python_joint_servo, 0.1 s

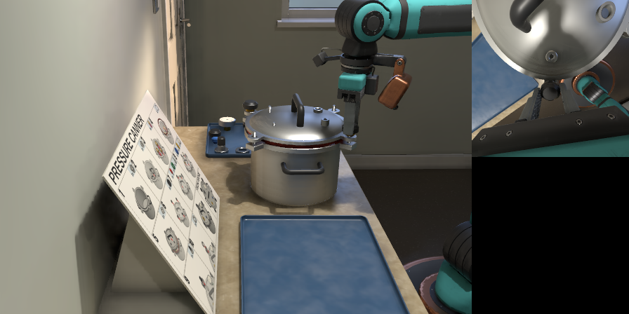R joints -12 -17 106 0 91 -139, 475 87 1050, 0 0 -100, -48 -87 0, 36. Camera 820 1115 1439, -9 -91 -40, -100 9 0
arm.servo_j([-0.208, -0.290, 1.849, -0.002, 1.580, -2.427])
arm.gripper.move(0.036)

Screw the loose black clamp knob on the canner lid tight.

arm.servo_j([-0.208, -0.289, 1.849, -0.002, 1.582, -1.747])
arm.gripper.move(0.000)
